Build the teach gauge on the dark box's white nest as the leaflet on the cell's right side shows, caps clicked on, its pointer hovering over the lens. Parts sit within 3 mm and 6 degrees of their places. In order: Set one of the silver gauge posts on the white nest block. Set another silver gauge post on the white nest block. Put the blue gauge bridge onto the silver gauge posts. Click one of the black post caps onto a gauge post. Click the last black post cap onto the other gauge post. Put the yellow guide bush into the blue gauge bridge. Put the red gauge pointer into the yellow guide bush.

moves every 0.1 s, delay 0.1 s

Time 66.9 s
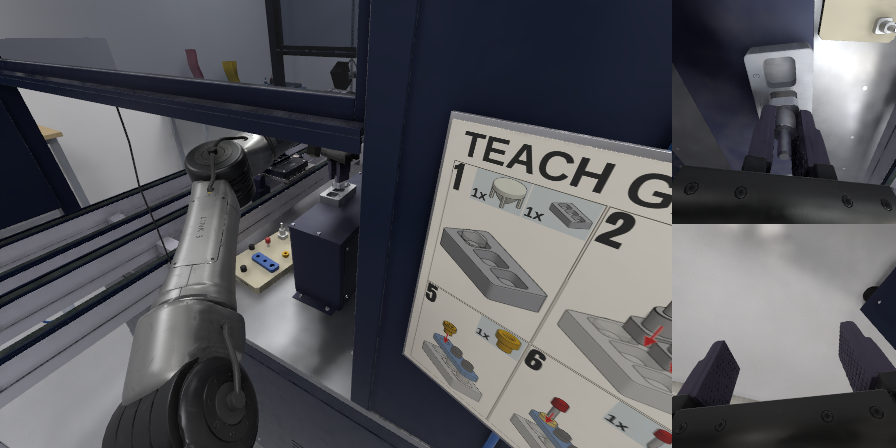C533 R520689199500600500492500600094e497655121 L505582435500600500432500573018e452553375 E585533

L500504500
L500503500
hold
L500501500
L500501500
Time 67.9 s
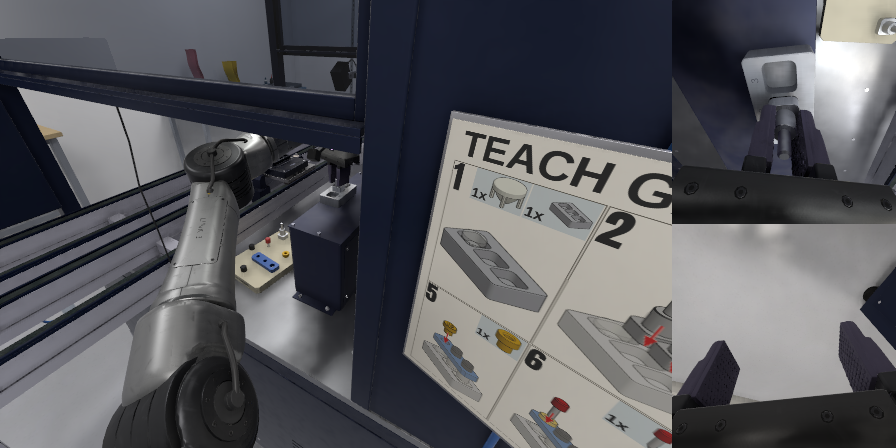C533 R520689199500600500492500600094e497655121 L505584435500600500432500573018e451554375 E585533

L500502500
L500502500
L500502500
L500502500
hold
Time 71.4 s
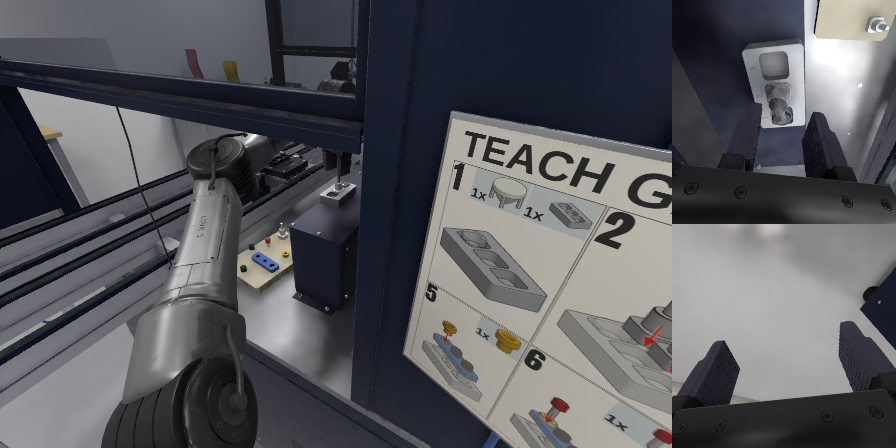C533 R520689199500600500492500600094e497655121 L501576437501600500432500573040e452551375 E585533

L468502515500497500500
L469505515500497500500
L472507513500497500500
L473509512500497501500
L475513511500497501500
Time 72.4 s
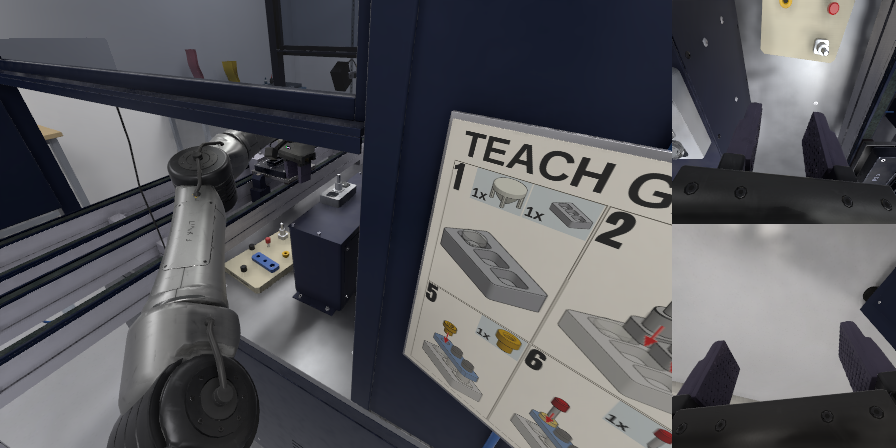C533 R520689199500600500492500600094e497655121 L473591449501600500424500565040e443555374 E585533

L482529507500497500500
L484529506500497501500
L485528506500497500500
L487528506500498500500
L488529505500498500500
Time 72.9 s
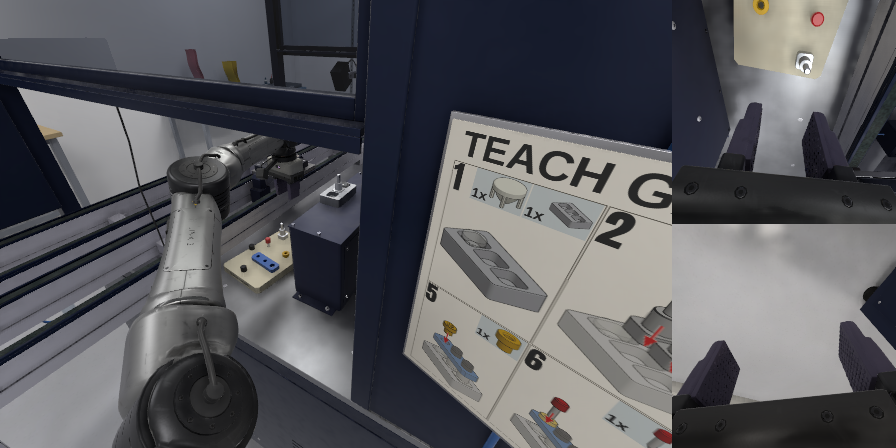C533 R520689199500600500492500600094e497655121 L466605452501600500421501561040e441561375 E585533

L489530504500498500500
L489531504500498500500
L491531504501498500500
L493527504
L494523503500499500500
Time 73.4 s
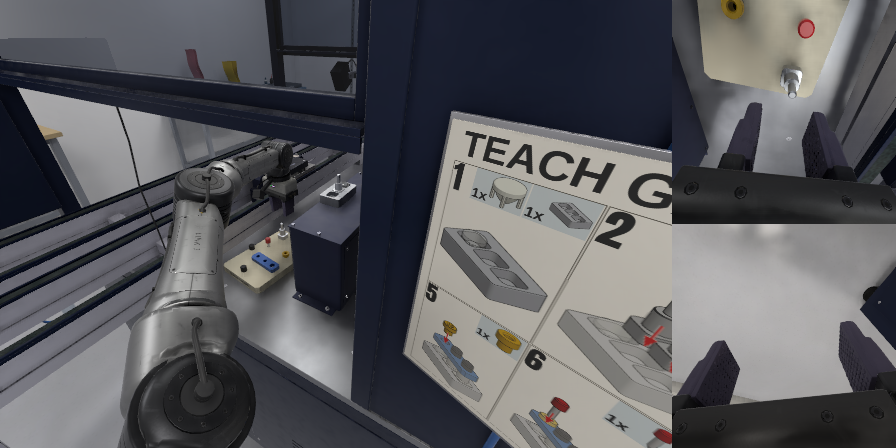C533 R520689199500600500492500600094e497655121 L461620454501600500419500559040e441567375 E585533

L496517502500499500500
L498513501500499501500
L499507500
hold
hold
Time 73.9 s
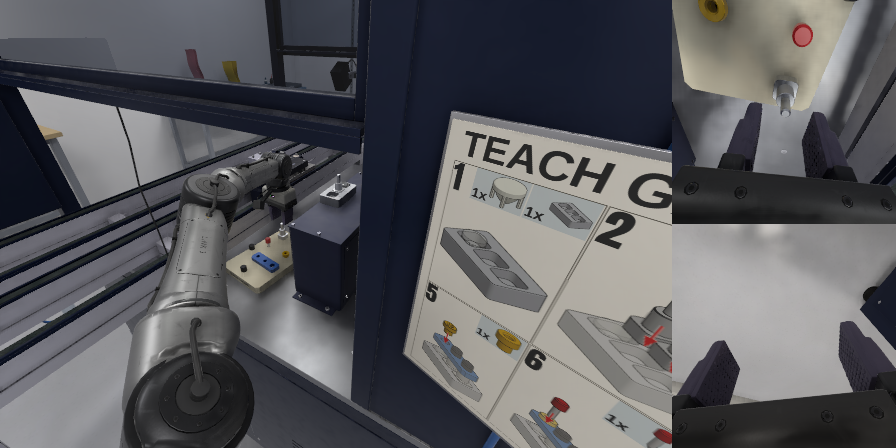C533 R520689199500600500492500600094e497655121 L460626455500600500418500558040e442569376 E585533

hold
L500502500
L500506500
L500509500
L499512499
L499515499
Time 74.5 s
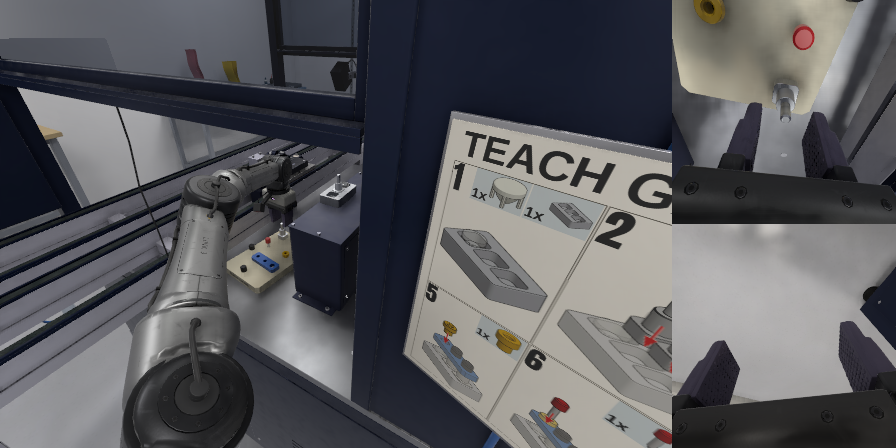C533 R520689199500600500492500600094e497655121 L459629455500600500418500558040e442570376 E585533

L499517499
L500516500
L499513500
L500510500
L499507500
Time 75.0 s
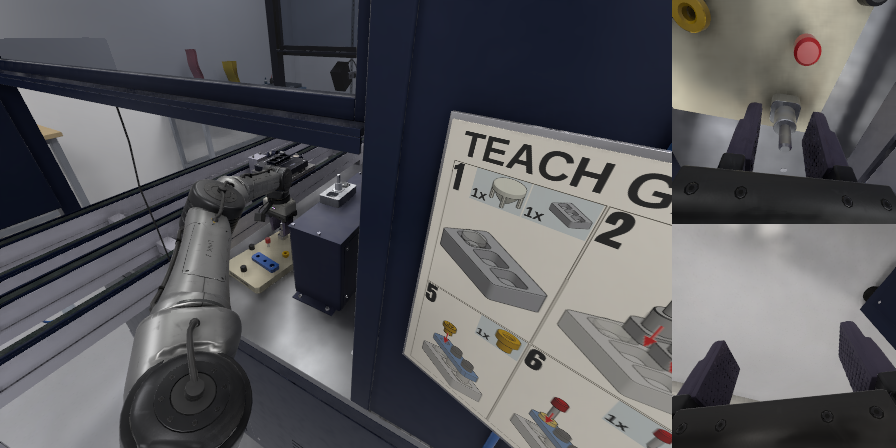C533 R520689199500600500492500600094e497655121 L459637455500600500418500558040e443572376 E585533

hold
L500501500
hold
hold
L500500500500500500460
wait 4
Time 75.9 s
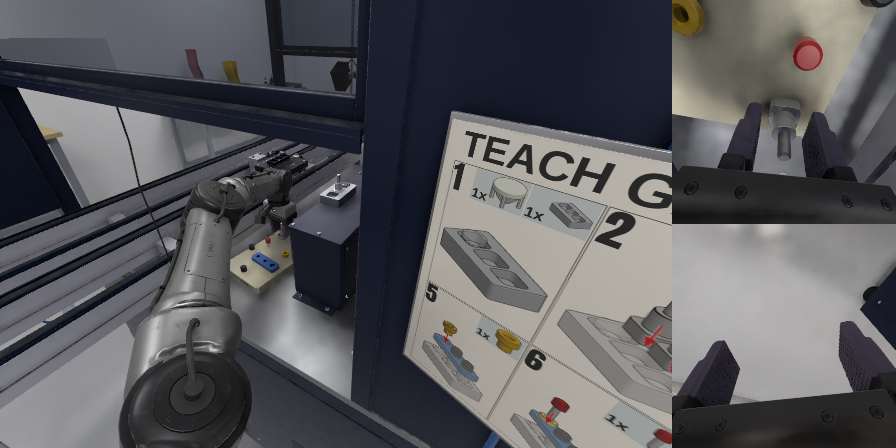C533 R520689199500600500492500600094e497655121 L459638455500600500418500558038e443573376 E585533

hold
hold
hold
hold
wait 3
L500496500
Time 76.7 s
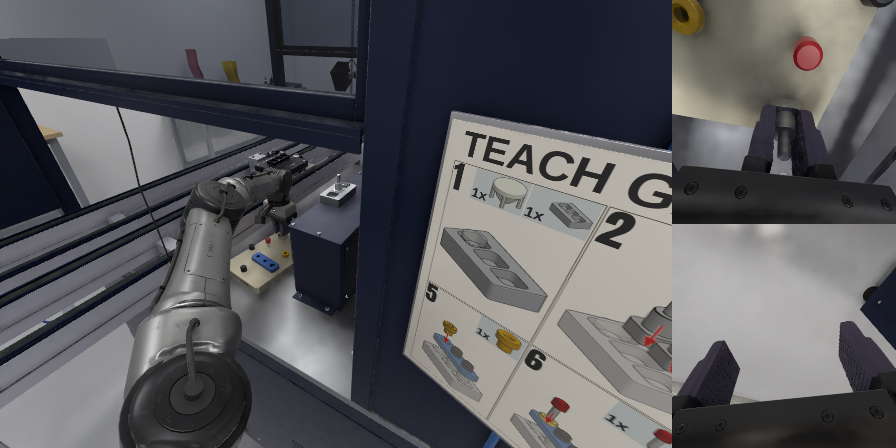C533 R520689199500600500492500600094e497655121 L459638455500600500418500558018e443573376 E585533

L500490500
L500484500
L499480500
L500475499
L501471498
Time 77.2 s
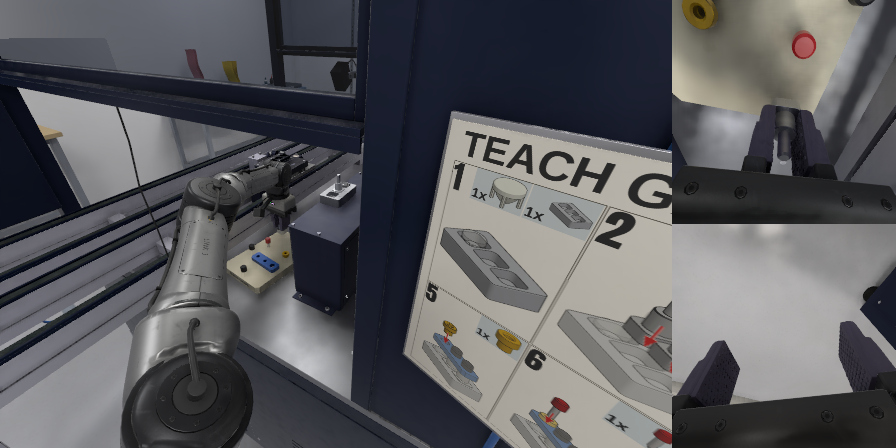C533 R520689199500600500492500600094e497655121 L459628454500600500418500558018e441569376 E585533

L504469497
L505470496500499499500
L509471494
L510471493
L513471491500499500500
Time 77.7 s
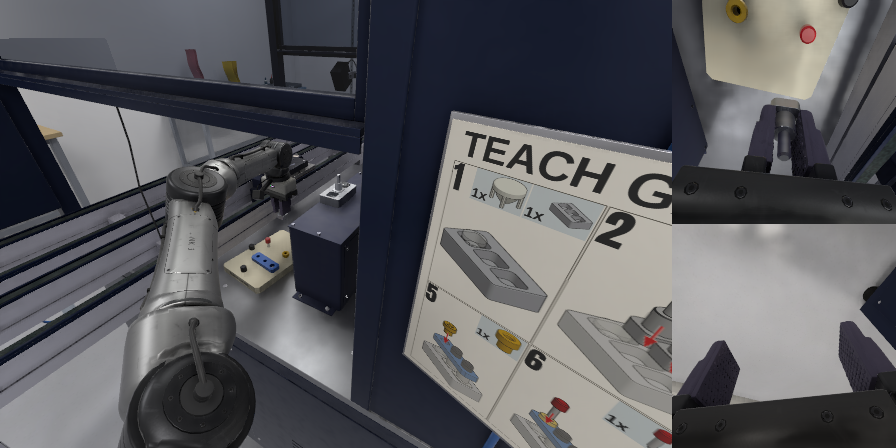C533 R520689199500600500492500600094e497655121 L462614452501600501418500557018e438563374 E585533

L513471490
L515472489
L515473489499499500500
L515474489
L516474489
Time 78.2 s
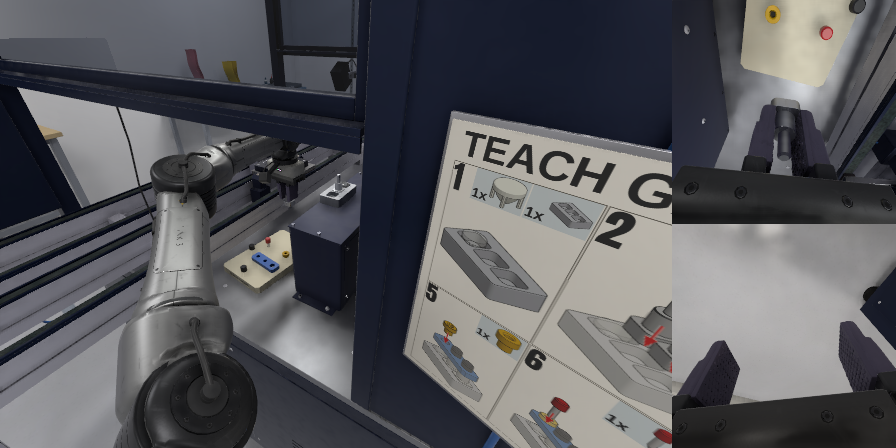C533 R520689199500600500492500600094e497655121 L470598446500600500417500555018e436557372 E585533

L516473489500499499500e500487497
L516472489
L516471489500499500500
L518473488
L519476488500499500500
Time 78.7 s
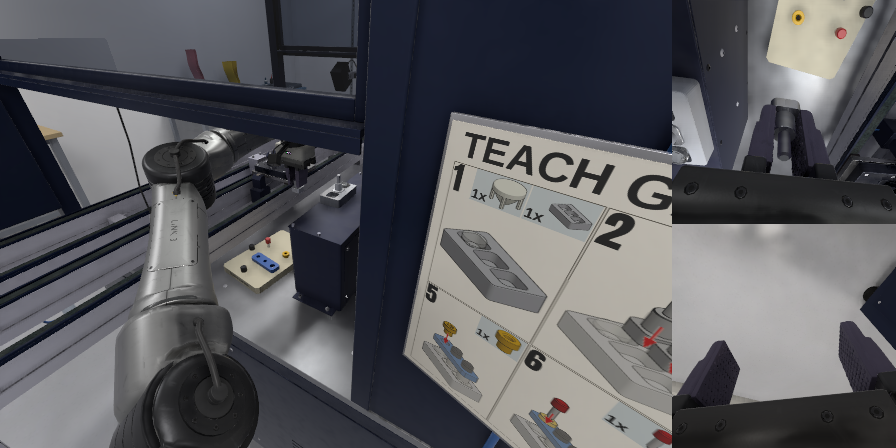C533 R520689199500600500492500600094e497655121 L479584440500600501416500554018e437551371 E585533

L521481488
L522487487499499500500
L524493487499499500500
L525496486
L527497486500499499500
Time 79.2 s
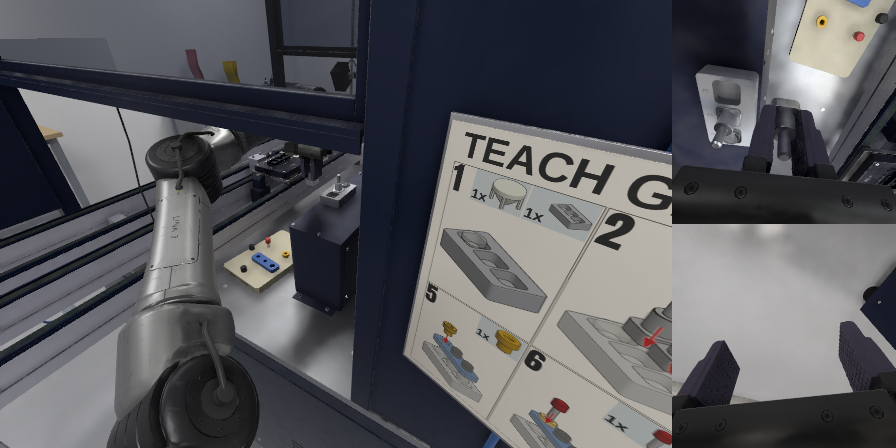C533 R520689199500600500492500600094e497655121 L490579434500600500415500553018e440549371 E585533

L525498487
L522499489500499500500
L517499491
L512500493
L506500496
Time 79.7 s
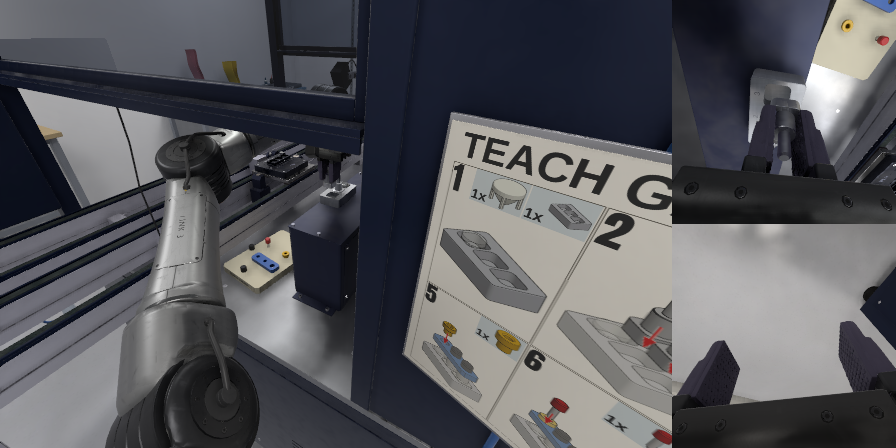C533 R520689199500600500492500600094e497655121 L500578428500600500414500552018e443550372 E585533

L502500499
hold
hold
L500501500
L500503500
L500505500
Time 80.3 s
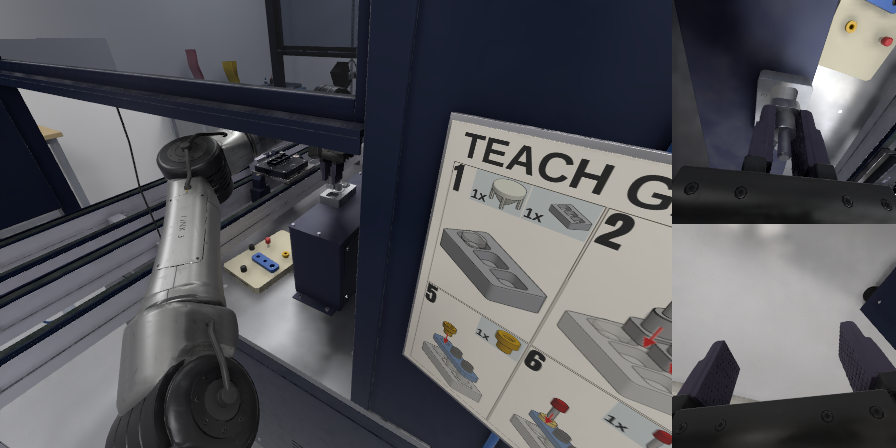C533 R520689199500600500492500600094e497655121 L500579428501600500414500552018e443550372 E585533

L500506500500499500500
L501506500
L501505500
L500505500
L500506500
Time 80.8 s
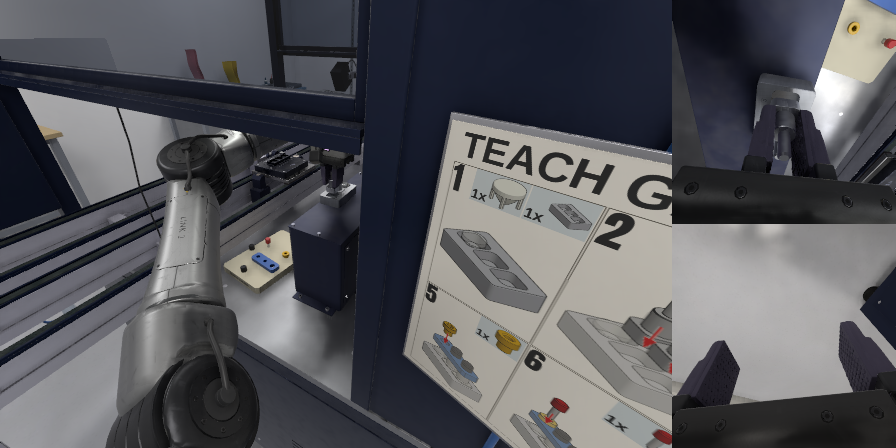C533 R520689199500600500492500600094e497655121 L501582428501600500414500551018e442551373 E585533

L500505500
L500503500
L500502501
hold
L500502500
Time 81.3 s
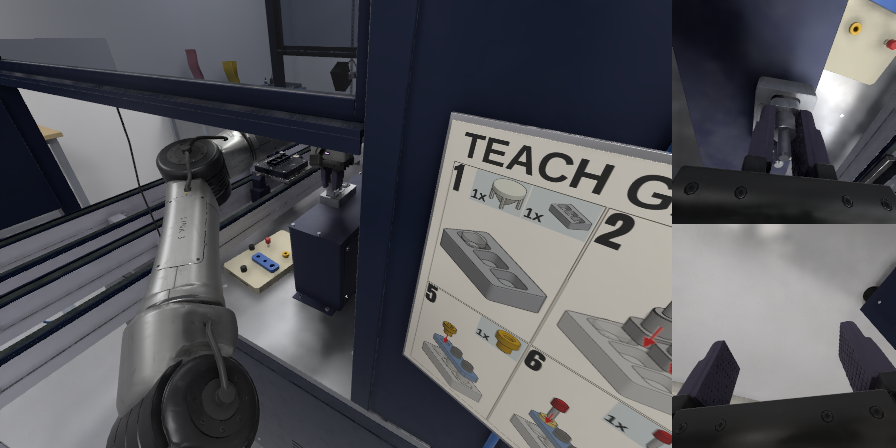C533 R520689199500600500492500600094e497655121 L501584428501600500414501551018e442551373 E585533

L499502500
L499502500
L500501500
L500501500
L500502500
hold
L500500500
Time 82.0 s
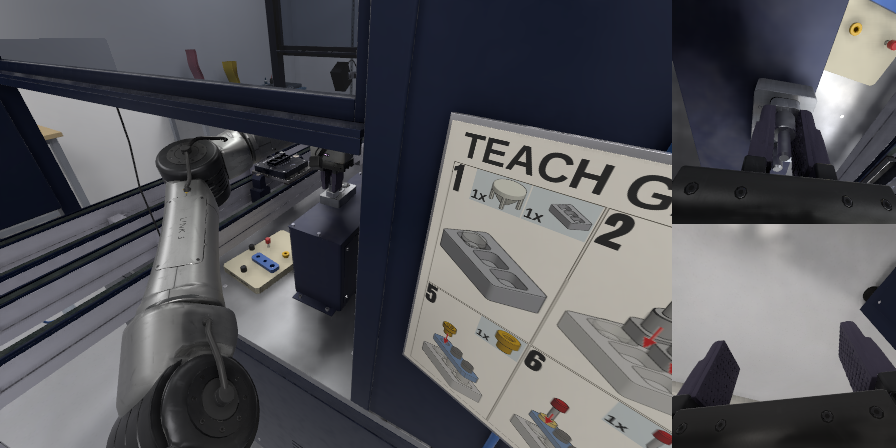C533 R520689199500600500492500600094e497655121 L500584428501600500414500551018e442551372 E585533

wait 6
L500501501
L500502501
L501503500
L501503500
hold
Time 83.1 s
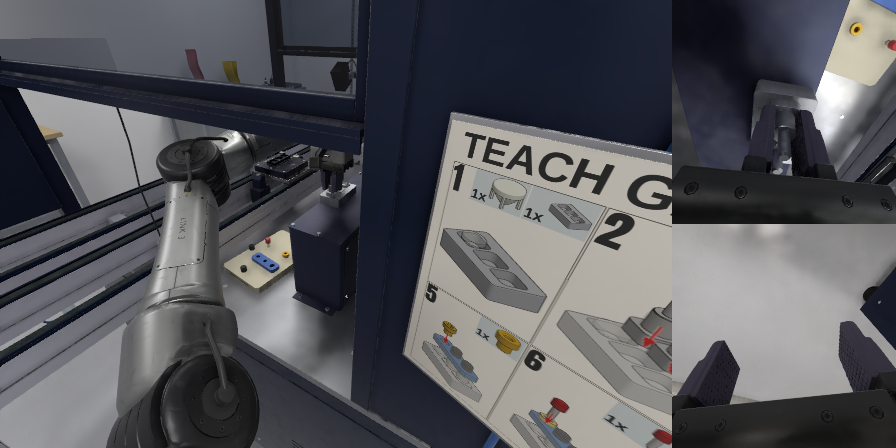C533 R520689199500600500492500600094e497655121 L501585428501600500414500551018e442552373 E585533

L500502500
L500502500
hold
L500501500
L500501500
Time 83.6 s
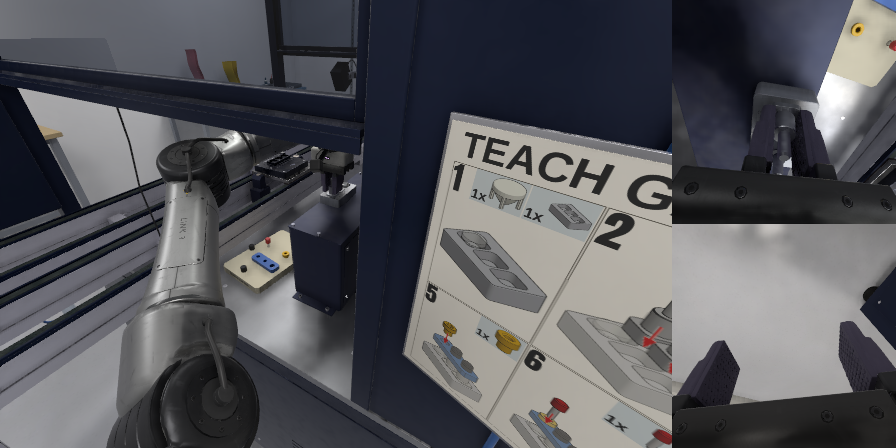C533 R520689199500600500492500600094e497655121 L501586428501600500414500551018e442552373 E585533

L500502500
hold
L500502500
hold
hold
hold
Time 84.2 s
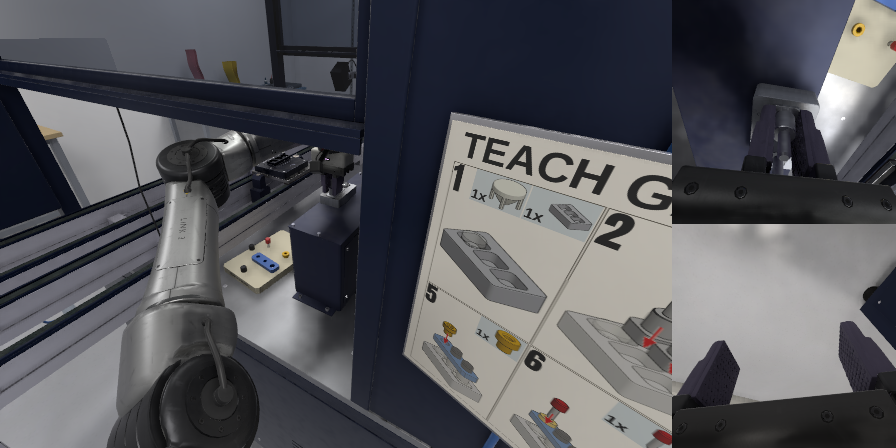C533 R520689199500600500492500600094e497655121 L501587428501600500414500551018e442552373 E585533

L500501500500500500534
hold
hold
hold
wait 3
L500500500
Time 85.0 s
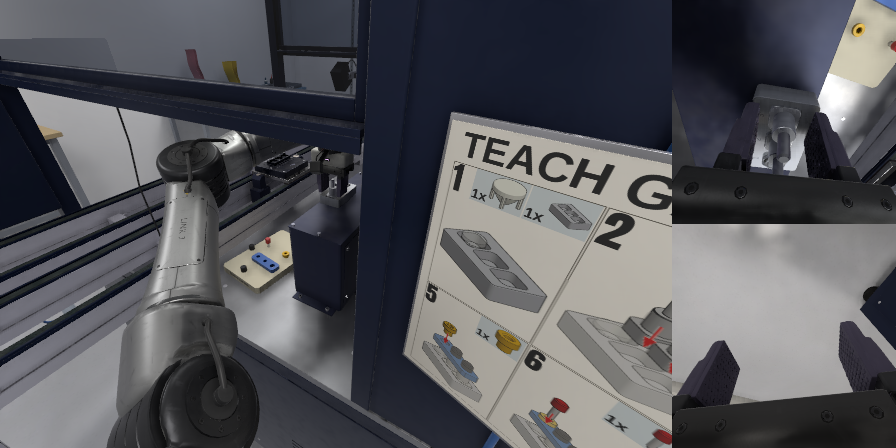C533 R520689199500600500492500600094e497655121 L501587428501600500414500551052e442552373 E585533

hold
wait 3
L500494500
L500487500
L500481500
L499479501
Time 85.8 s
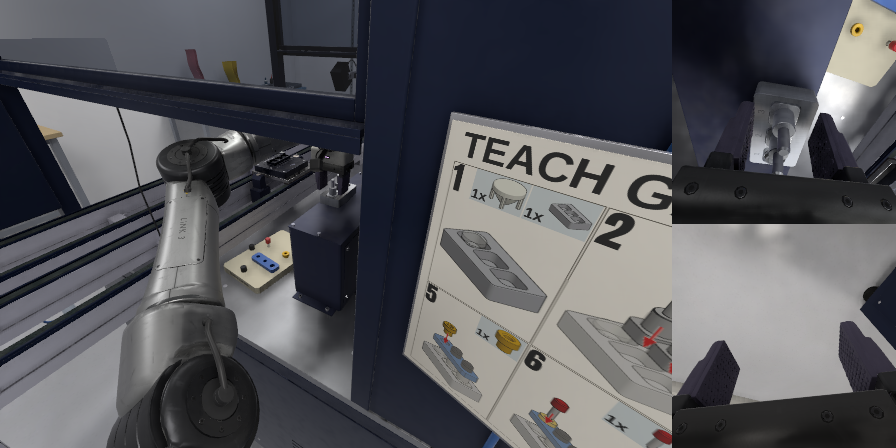C533 R520689199500600500492500600094e497655121 L501584428501600500414501551052e442551373 E585533

L495481502500503500500
L489485503500506500500
L479492505500510500500
L470498507500514500500
L466503508500517500500
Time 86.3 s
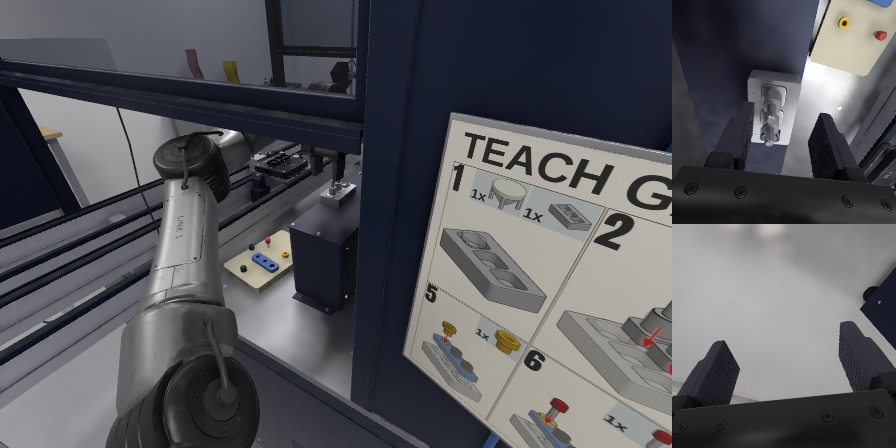C533 R520689199500600500492500600094e497655121 L495577430501600500420501560052e439549371 E585533

L467506507500518500500
L470507505500518500500
L473508503501518500500
L476510501501518501500
L477513499500518501500
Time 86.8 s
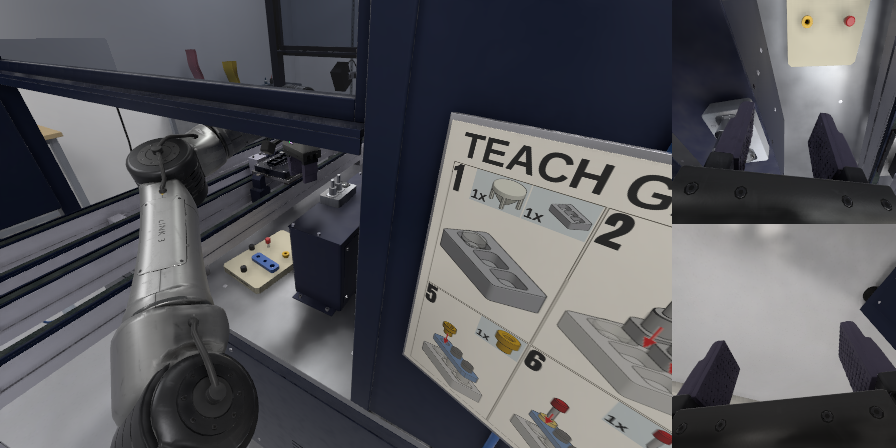C533 R520689199500600500492500600094e497655121 L479580432501600500443500582052e430550368 E585533

L478516497500518500500
L478518496500518500500
L478520495500518500500
L479522495500518500500
L481523495500518500500
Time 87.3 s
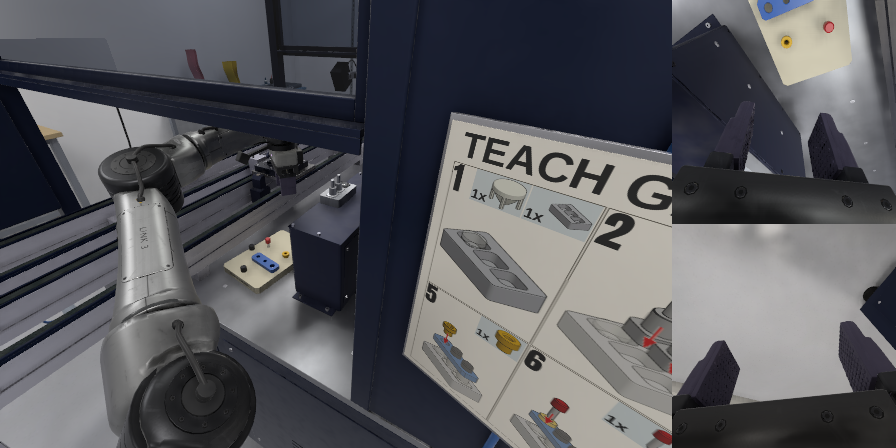C533 R520689199500600500492500600094e497655121 L468589431501600500472500596052e420554364 E585533

L482524494500519500500
L484525493500519500500
L485525493500518500500
L487525493500518500500
L489525494500518500500
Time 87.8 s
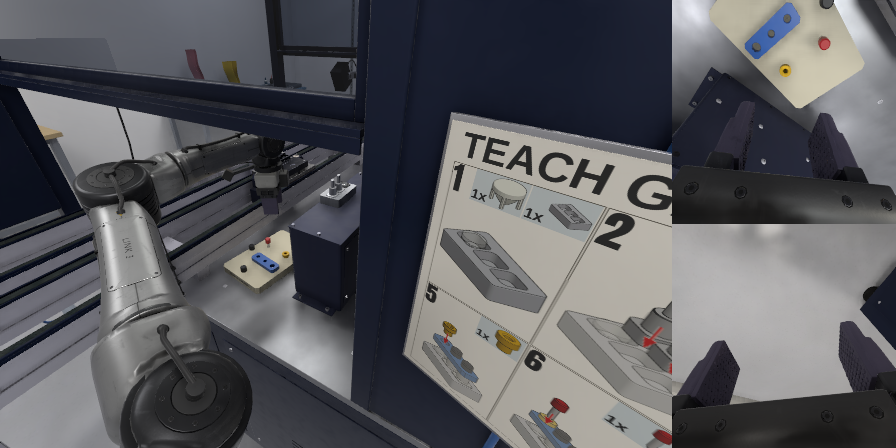C533 R520689199500600500492500600094e497655121 L459602428501600500505500600052e412558360 E585533

L490526494500518500500
L490527494500518501500
L491528494500518500500
L492529494500518500500
L493530493500518500500
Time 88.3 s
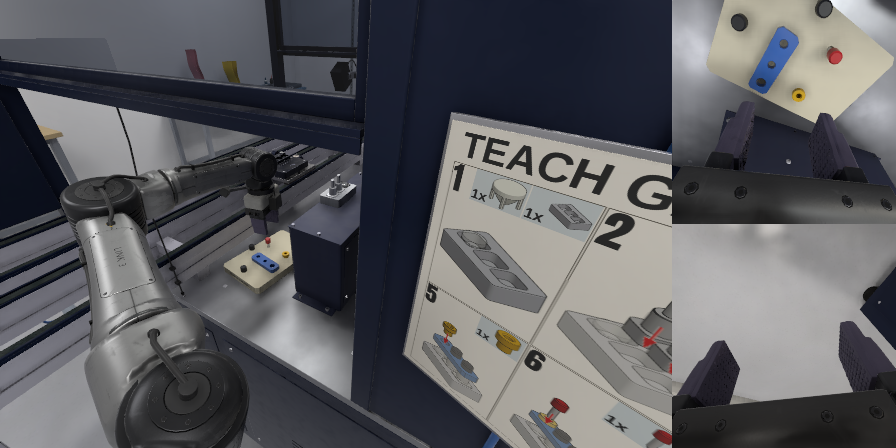C533 R520689199500600500492500600094e497655121 L454616425501600500537500593052e407564357 E585533

L493531494500517500500
L494528495500515500500
L496524495500513500500
L498518496500510500500
L499513498500507500500
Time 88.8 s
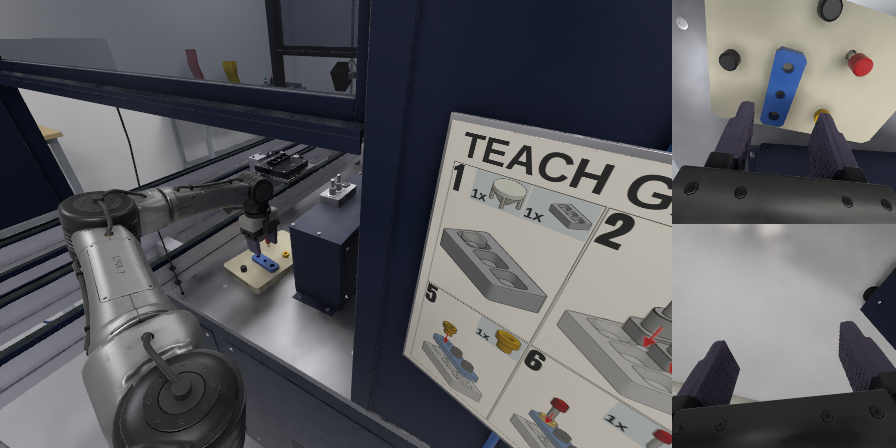C533 R520689199500600500492500600094e497655121 L451630422500600500561500579052e405568356 E585533

L499507499
hold
hold
hold
L500502500
L500504501
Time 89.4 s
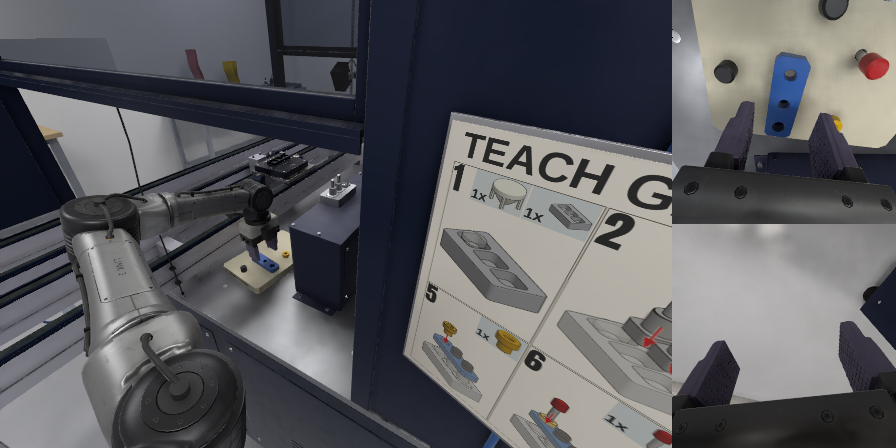C533 R520689199500600500492500600094e497655121 L451633421500600500564500577052e405569356 E585533

L501507501500501500500
L501510500
L500513500
L500515500
L500514500
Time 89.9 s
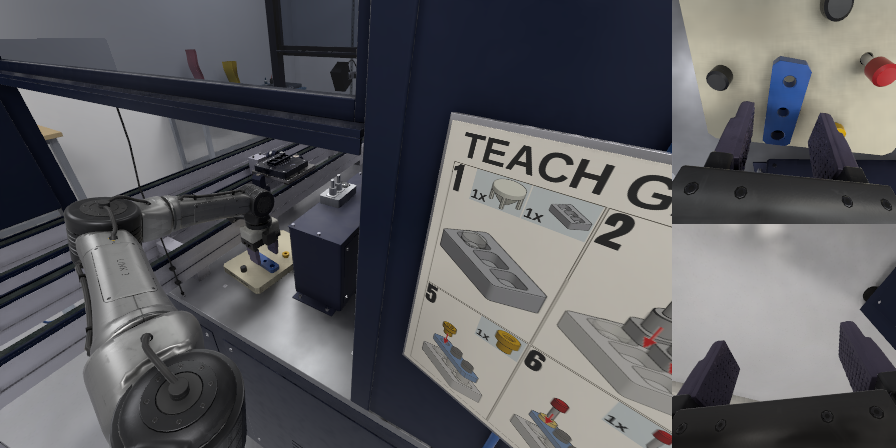C533 R520689199500600500492500600094e497655121 L451638421500600500565500576052e406571357 E585533

L501512500
L500509501
L500506500
hold
hold
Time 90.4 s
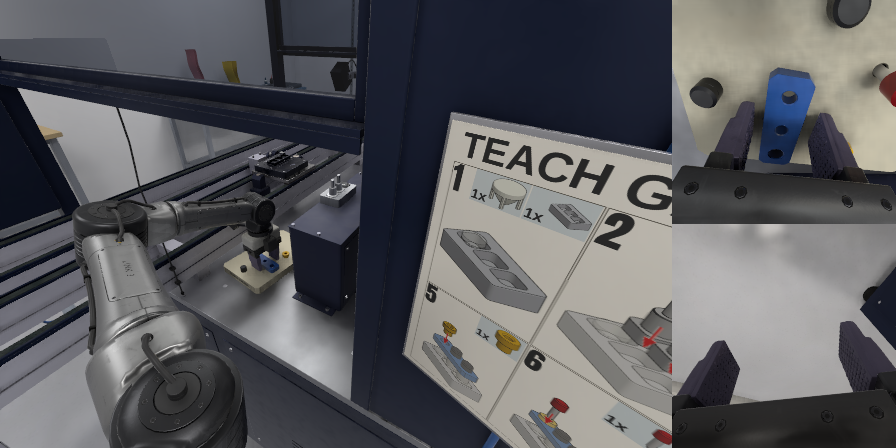C533 R520689199500600500492500600094e497655121 L451643421500600500565500576052e406572357 E585533

L500500500
hold
L500500500500500500460
L500500500500500500460
L500500500500500500460
hold
L500500500500500500460
L500500500500500500465
